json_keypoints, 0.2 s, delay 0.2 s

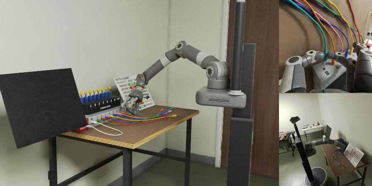R 680 -111 38, 9 58 -81, 12 80 58, 4, tips 0 -16 157, 30 94 177, 0 12 159, -30 94 177. Base. Camera -202 1986 545, 36 -92 -16, -93 -37 1
{"arm": {"points": [669.9, -179.8, 135.2, 678.6, -120.6, 30.5, 681.7, -100.9, 44.7], "thumb": [0.0, -15.5, 156.8], "index": [30.3, 94.4, 176.5], "middle": [0.0, 12.2, 159.1], "ring": [-30.3, 94.4, 176.6]}, "base": [0.0, 0.0, 0.000]}

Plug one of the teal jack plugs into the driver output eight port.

{"arm": {"points": [676.7, -181.3, 134.6, 686.1, -120.5, 31.1, 688.6, -104.4, 42.7], "thumb": [0.0, 0.0, 147.6], "index": [30.3, 95.1, 176.1], "middle": [0.0, -12.9, 142.3]}, "base": [0.1, 0.0, 0.000]}
